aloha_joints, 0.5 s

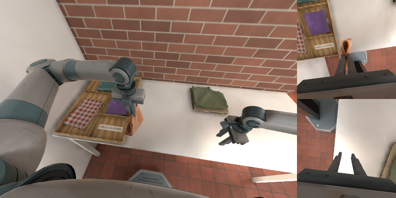R joints 90 70 -123 128 68 -65 -26, 409 -379 940, 0 0 -100, 100 0 0, 39. L joints 79 36 -78 136 87 -100 98, 415 131 1106, 0 0 -100, -1 -100 0, 8. Torso joints 857. Base. Head 8 50. Camera 132 9 1578, 63 9 -77, 14 -99 0
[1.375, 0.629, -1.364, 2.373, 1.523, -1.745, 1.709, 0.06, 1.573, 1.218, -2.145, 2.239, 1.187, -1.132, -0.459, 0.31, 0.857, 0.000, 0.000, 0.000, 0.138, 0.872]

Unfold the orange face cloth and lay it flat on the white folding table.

[1.416, 0.635, -1.378, 2.372, 1.554, -1.729, 1.721, 0.04, 1.574, 1.219, -2.145, 2.240, 1.187, -1.133, -0.459, 0.31, 0.857, 0.000, 0.000, 0.000, 0.137, 0.872]
